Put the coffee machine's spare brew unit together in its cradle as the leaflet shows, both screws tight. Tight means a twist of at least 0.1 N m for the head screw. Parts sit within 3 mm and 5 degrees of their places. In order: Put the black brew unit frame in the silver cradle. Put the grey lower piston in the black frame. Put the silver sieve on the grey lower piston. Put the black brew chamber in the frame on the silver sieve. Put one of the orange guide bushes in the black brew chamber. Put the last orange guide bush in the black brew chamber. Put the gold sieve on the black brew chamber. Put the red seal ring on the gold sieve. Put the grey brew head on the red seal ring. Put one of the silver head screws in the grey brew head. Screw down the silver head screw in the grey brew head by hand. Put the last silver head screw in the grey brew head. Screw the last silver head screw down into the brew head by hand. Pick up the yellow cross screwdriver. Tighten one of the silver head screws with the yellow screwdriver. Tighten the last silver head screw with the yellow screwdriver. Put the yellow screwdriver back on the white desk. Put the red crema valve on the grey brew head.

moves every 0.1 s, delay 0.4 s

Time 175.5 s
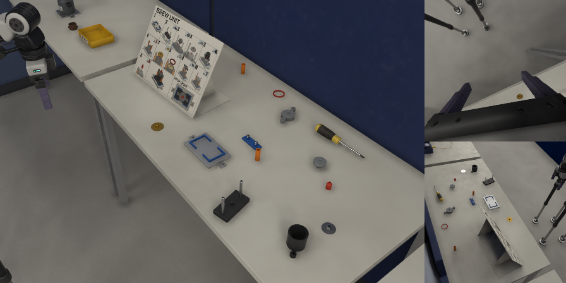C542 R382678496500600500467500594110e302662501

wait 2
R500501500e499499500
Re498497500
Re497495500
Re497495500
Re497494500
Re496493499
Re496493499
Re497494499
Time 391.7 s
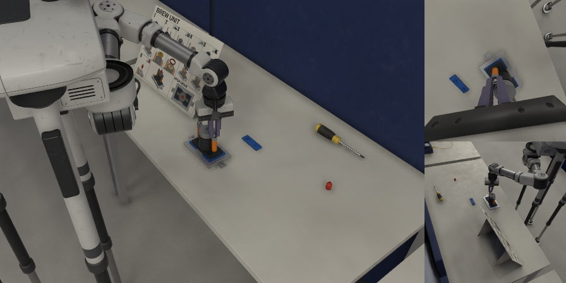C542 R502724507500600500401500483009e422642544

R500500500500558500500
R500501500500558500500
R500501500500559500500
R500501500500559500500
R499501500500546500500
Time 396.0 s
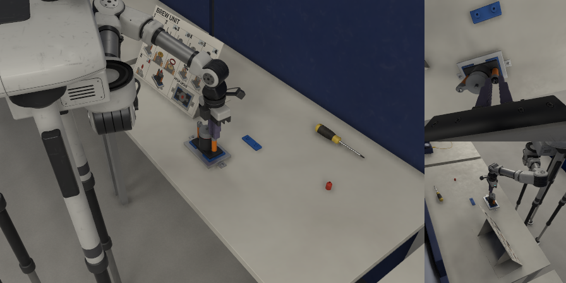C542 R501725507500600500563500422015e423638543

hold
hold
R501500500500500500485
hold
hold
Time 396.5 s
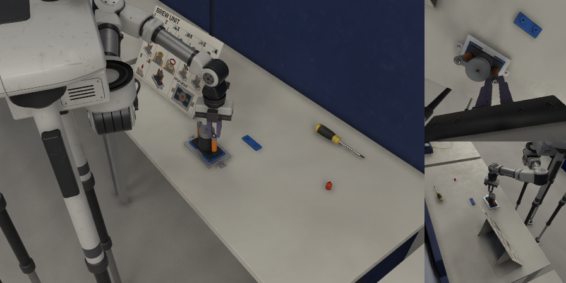C542 R501725507500600500599500483015e424635542

hold
hold
hold
R500500499500512500500
R500500500500534500500
R500500500500551500500
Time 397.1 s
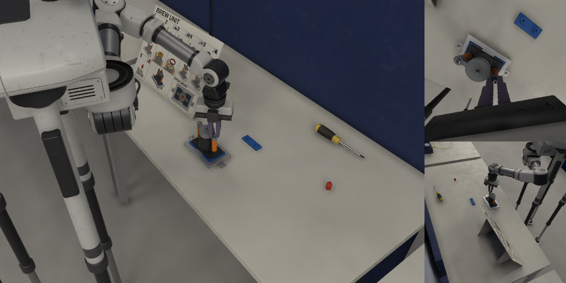C542 R501725507500600500599500483010e424635542

R500500500500557500500
R500500500500558500500
R500500500500559500500
R500500500500559500500
R500500500500558500500
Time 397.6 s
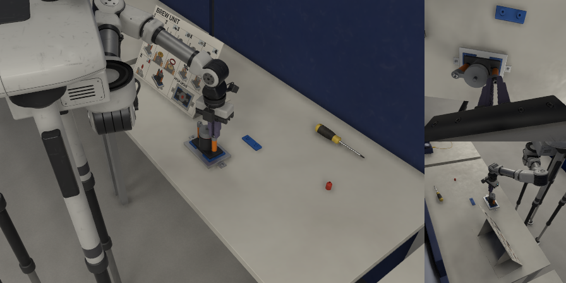C542 R501725507500600500579500439010e424636543

R500500500500558500500e498508502
R500500500500558500500
R500500500500558500500
R500500500500558500500
R500500500500559500500
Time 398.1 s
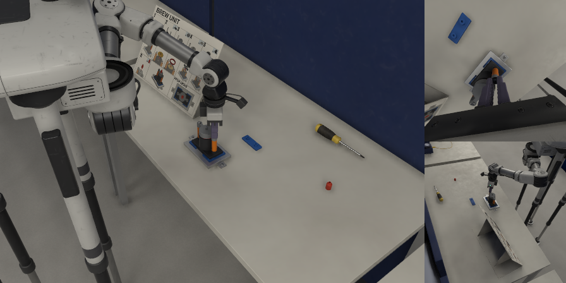C542 R502725507500600500491500400010e423638543

R500500500500559500500
R500500500500558500500
R500500500500558500500
R500500500500558500500
R500500499500559500500
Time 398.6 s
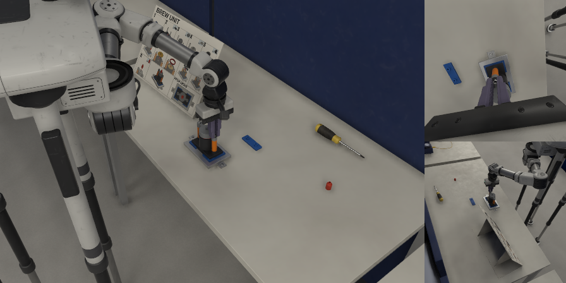C542 R502725507500600500411500455010e423641544

R501500499500559500500
R501500499500558500500e498507502
R500500500500558500500
R500500500499558500500
R501500499499559500500
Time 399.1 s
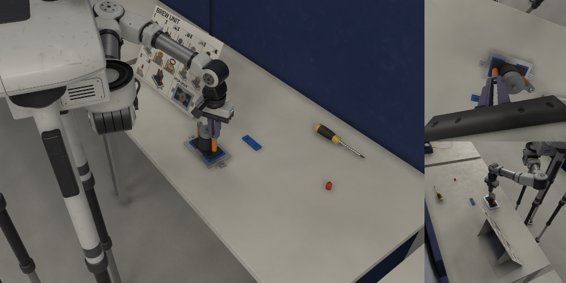C542 R501725506500600500414500551010e423642544

R501500499500559500500
R501500499500547499500
R500500500500525499500
hold
hold
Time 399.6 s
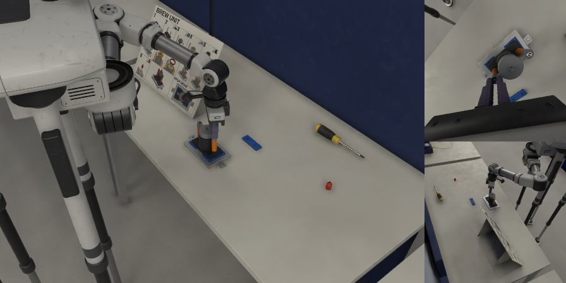C542 R501725506499600500498500600010e422645544

hold
R501500499500500500515
R501500499500500500506
hold
R500500500
hold
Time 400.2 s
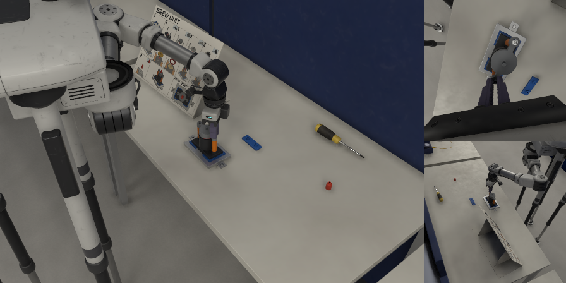C542 R501725506500600500529500596010e422645544

hold
R500500500500488500500
R500500500500466500500
R500500500500449500500
R500500500500443500500
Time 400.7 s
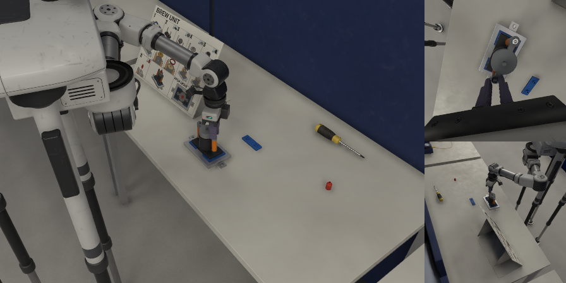C542 R501725506500600500529500596016e422645544

R500500500500442500500
R500500500500441500500
R500500501500441500500
R500500500500442500500e500500500
R500500500499442500500
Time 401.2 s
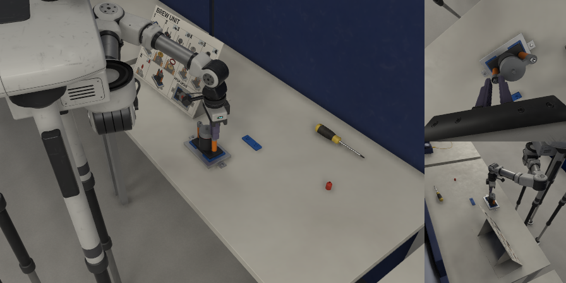C542 R501725506500600500462500593016e422644544

R500500500499442500500
R500500500500441500500
R500501500500442500500
R500500500500442500500
R500500500500442500500
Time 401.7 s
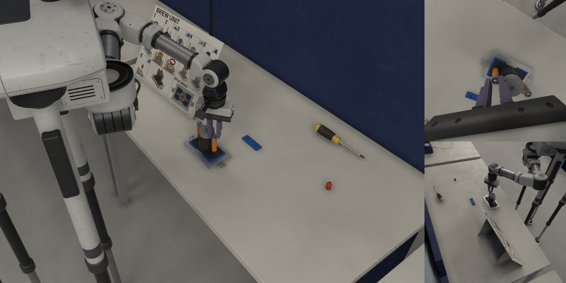C542 R502725506500600499402500517016e423643544

R500500500500441500500e500499500
R500500500500441500500
R500500500500442500500
R500500500500442500500
R500500499500442500500
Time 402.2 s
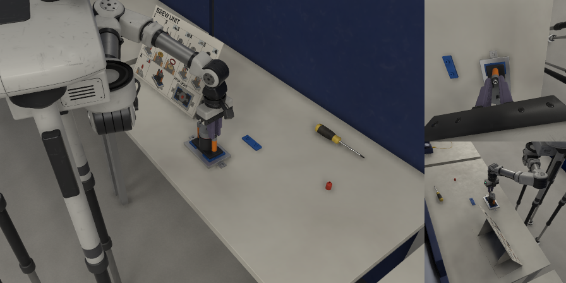C542 R502725507500600500433500426016e423641544

R500500500500441500500
R500500500500442500500
R500500500500442500500
R500500500500442500500
R500500500500441500500e501497499
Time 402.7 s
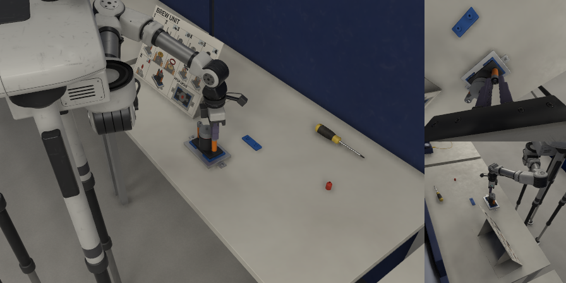C542 R502725507500600500527500404016e423639543

R500500500500453500500
R500500500500475500500
hold
hold
R500500500500500500484
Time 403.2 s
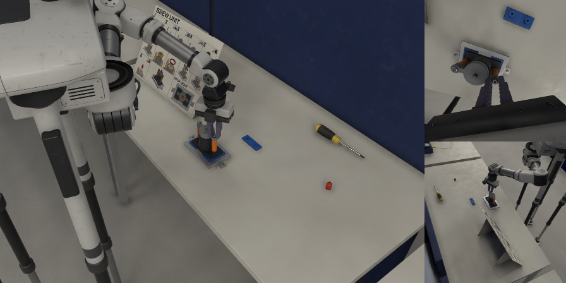C542 R501725507500600500596500471016e424637543

hold
hold
hold
hold
hold
R500500500500512500500
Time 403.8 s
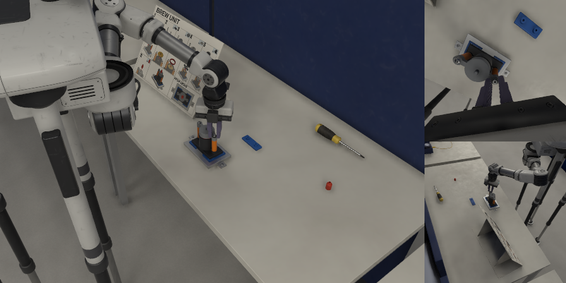C542 R501725507500600500599500483013e424636543

R500500500500534500500
R500500500500551500500
R501500500500557500500
R501500500500558500500
R501500500500559500500
R501500500500559500500
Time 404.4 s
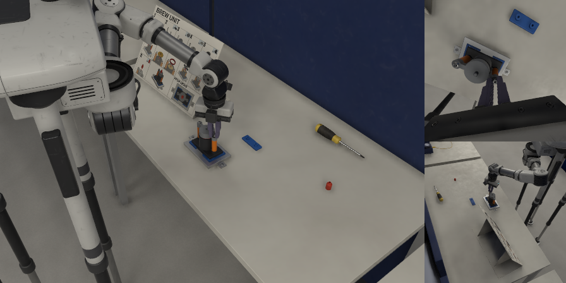C542 R501725507500600500593500465010e424637543

R500500500500558500500
R500500500500558499500
R500500500500558499500e497507501
R500499500500559500500
R500500500500559500500
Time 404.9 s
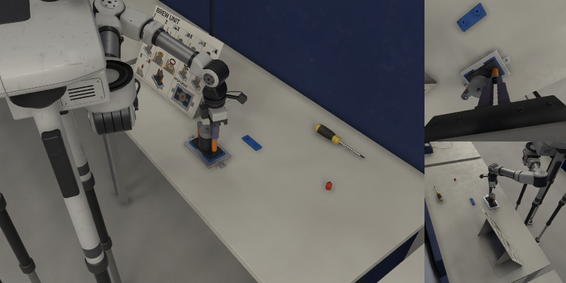C542 R501725507500600500521500402010e424639543

R500500499500558500500
R500500499500558500500
R500500499500558500500
R500500499500559500500
R499500499500559500500
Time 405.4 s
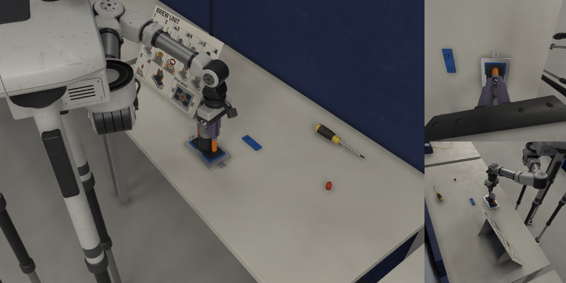C542 R502725507500600500428500431010e423641544

R499500499500558500500
R500500500500558500500e498507501
R500500500500558500500
R500500500500559501500
R500500500500559500500
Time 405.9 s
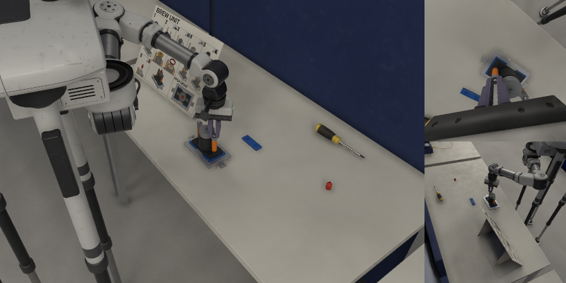C542 R502725507500600500403500524010e423642544

R500500500500558500500
R500500500500558500500
R500500500500547500500
R500500500500525500500
hold
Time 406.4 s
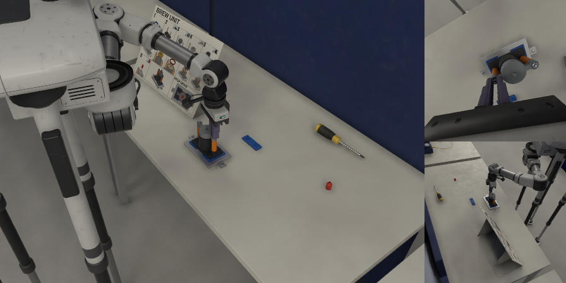C542 R501725506500600500468500595010e422644544

R500500500500501500500
hold
hold
R500500500500500500514
R500500500500500500506
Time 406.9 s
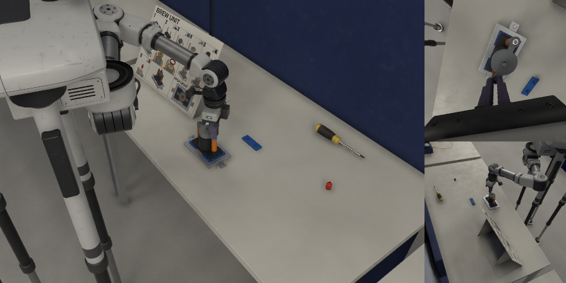C542 R501725506500600500529500596010e422645544

hold
hold
hold
hold
hold
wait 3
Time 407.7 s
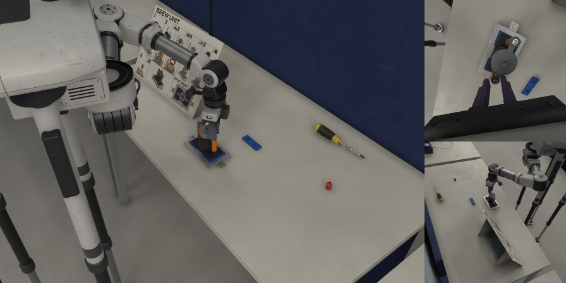C542 R501725506500600500529500596024e422645544

R500500500500496500500
R500500500500477500500
R500500500500457500500
R500500500500445500500e500500500
R500500500500442500500
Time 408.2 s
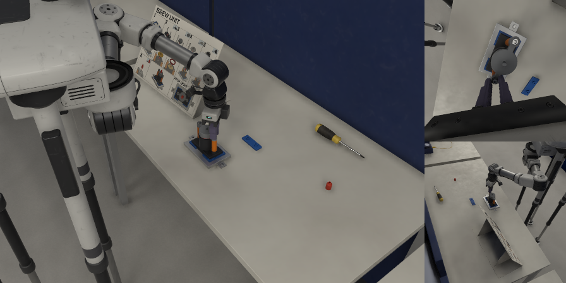C542 R501725506500600500529500596016e422645544

R500500500500441500500
R500500500500441500500
R501500500500442500500
R501500500500442500500
R500500500500442500500
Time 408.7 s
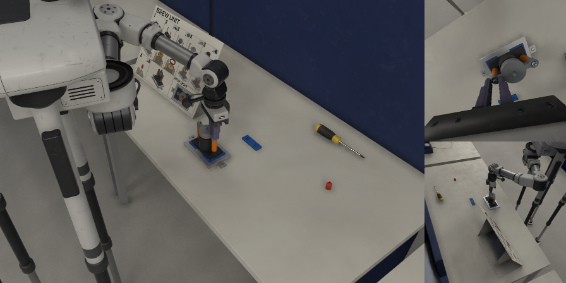C542 R501725506500600500453500588016e422644544

R499500500500441500500
R499500500500442500500
R500500500500442499500e498500500
R500500500500442499500
R500500500499441500500
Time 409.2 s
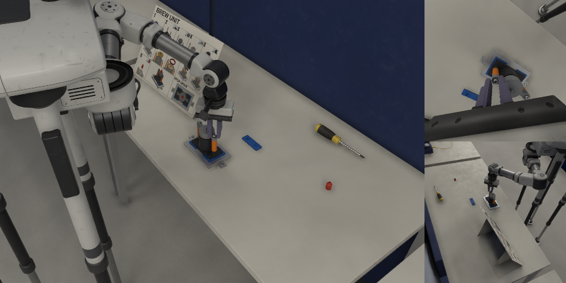C542 R502725507500600500400500507016e423642544

R500500500499441500500
R500500500500442500500
R499500500500442500500
R500500500500442500500
R500500500500441500500
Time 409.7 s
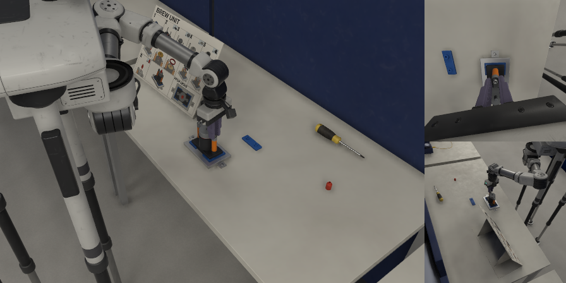C542 R502725507500600499441500419016e423641544

R500500500500442500500
R500499500500442500500
R500499500500442500500
R501500500500441500500e502498499
R501500500500445500500
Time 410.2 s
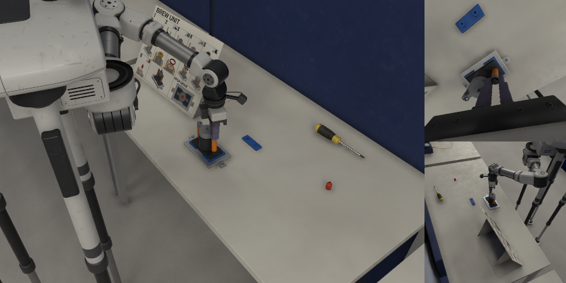C542 R501725507500600500537500407016e423639543

R500500500500464500500
R500499500500485500500
hold
R500500500500500500484
hold
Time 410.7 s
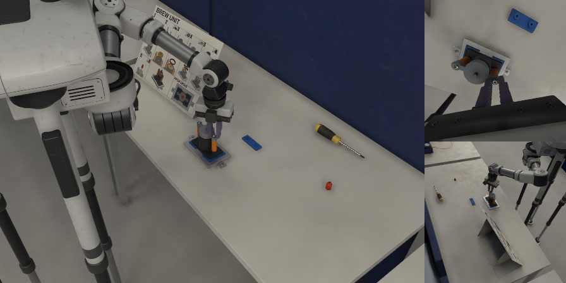C542 R501725507500600500597500477016e424637543

hold
hold
R500500500500504500500
R500500500500523500500
R500500500500543500500
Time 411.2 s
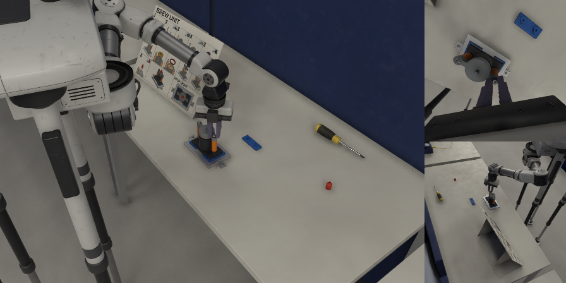C542 R501725507500600500599500483010e424637543

R500500500500555500500
R501500500500558500500
R501500500500559500500
R500500500500558500500
R500500500500558500500
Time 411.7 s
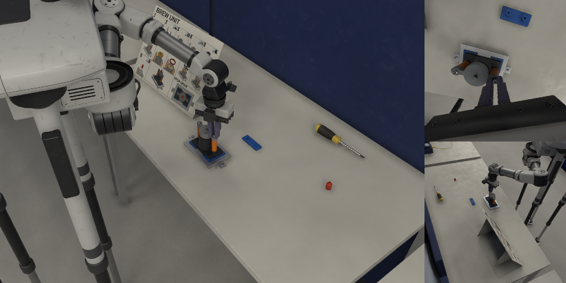C542 R501725507500600500585500447010e424637543

R500500499500558500500
R501500500500559500500
R501500500500559500500
R500499500500558500500
R500499499500558499500
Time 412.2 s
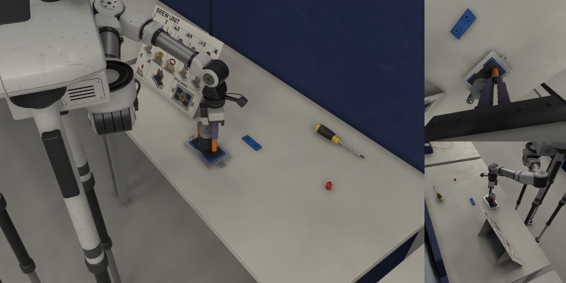C542 R501725507500600500501500400010e423639543

R500499499500558499500e497507501
R500500499500559500500
R501500500500559500500
R501500500500558500500
R500500500500558500500
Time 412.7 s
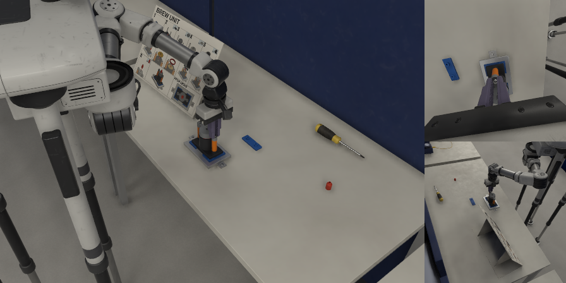C542 R502725507501600500416500446010e423641544

R500499499500558500500
R500499499500559500500
R500499500500559500500e498507501
R500499500500558500500
R500499500500558500500
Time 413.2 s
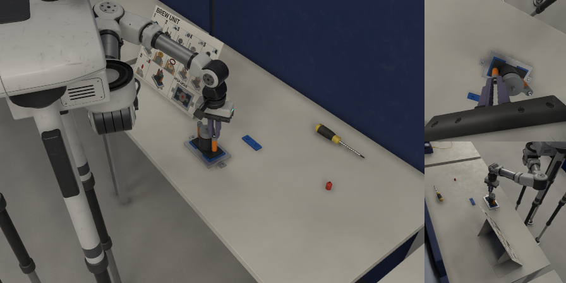C542 R502725507500600500409500542010e422643544

R500500500500558500500
R500500500500555500500
R500500500500536500500
R500500500500515500500
hold
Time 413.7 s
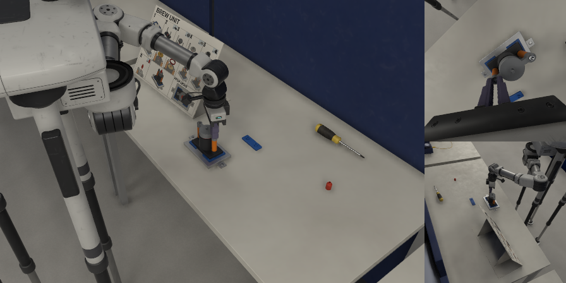C542 R501725506500600500487500599010e422645544

hold
R500499500500500500514
R500499500500500500506
hold
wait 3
R500501500500496500500
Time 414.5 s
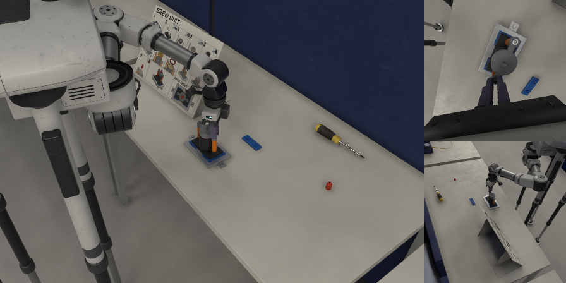C542 R501725507500600500529500596010e422646544

R500501500500478500500
R500500499500457500500
R500500499500445500500
R500500500500442500500
R500500501500442500500
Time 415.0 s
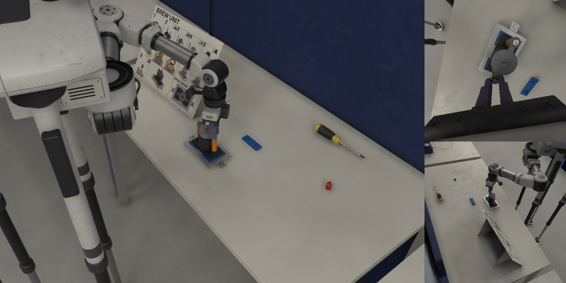C542 R501725507500600500525500597016e422645544

R500499501500441500500
R500500500500441500500
R500500499499442500500e500502500
R500500499499442500500
R500500500500442500500
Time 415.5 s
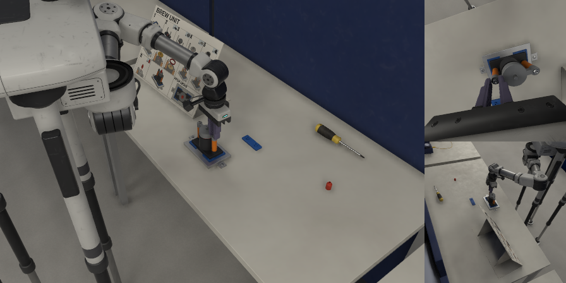C542 R502725506500600500436500577016e422644544

R500500501500441500500
R501500500500442500500
R500500500500442500500
R500500500500442500500
R500500500500441500500
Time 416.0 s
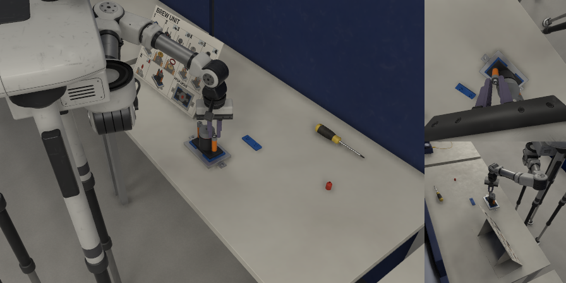C542 R502725506500600500401500487016e422643544

R500500500500441500500
R500500500500442500500
R499500500500442500500
R499500500500442500500e498499500
R500500500500441500500
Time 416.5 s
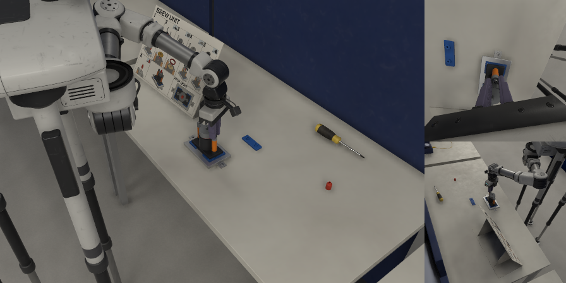C542 R502725507500600500458500409016e423641544

R501500500500442500500
R500500500500442500500
R500500500500442500500
R500500500500445500500
R500500500500464500500
